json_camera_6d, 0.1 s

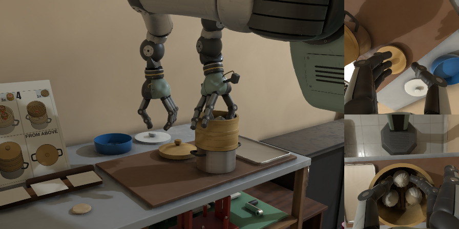R 148 26 1035, 16 98 -6, -79 9 -60, 34, tips 0 -27 145, 23 93 137, 0 25 147, -23 93 136. L -43 30 1134, 8 97 22, -96 1 28, 43, tips 0 31 145, 23 -30 146, 0 -30 146, -23 -30 147. Base. Camera 432, 1 -97 -24
{"right": {"position": [0.148, 0.026, 1.035], "rotation": [0.587, -0.149, -0.796, -0.793, 0.092, -0.602], "gripper": 0.034, "thumb": [0.000, -0.027, 0.145], "index": [0.023, 0.093, 0.137], "middle": [0.000, 0.025, 0.147], "ring": [-0.023, 0.093, 0.136]}, "left": {"position": [-0.043, 0.030, 1.134], "rotation": [-0.269, 0.230, -0.935, -0.960, 0.015, 0.279], "gripper": 0.043, "thumb": [0.000, 0.031, 0.145], "index": [0.023, -0.030, 0.146], "middle": [0.000, -0.030, 0.146], "ring": [-0.023, -0.030, 0.147]}, "base": [0.000, 0.000, 0.000]}

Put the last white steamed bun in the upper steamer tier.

{"right": {"position": [0.148, 0.027, 1.035], "rotation": [0.588, -0.149, -0.795, -0.792, 0.091, -0.603], "gripper": 0.032, "thumb": [0.000, -0.027, 0.145], "index": [0.023, 0.094, 0.136], "middle": [0.000, 0.025, 0.147], "ring": [-0.023, 0.094, 0.136]}, "left": {"position": [-0.020, 0.037, 1.149], "rotation": [-0.270, 0.229, -0.935, -0.960, 0.015, 0.281], "gripper": 0.043, "thumb": [0.000, 0.031, 0.145], "index": [0.023, -0.030, 0.147], "middle": [0.000, -0.029, 0.146], "ring": [-0.023, -0.030, 0.147]}, "base": [0.000, 0.000, 0.000]}
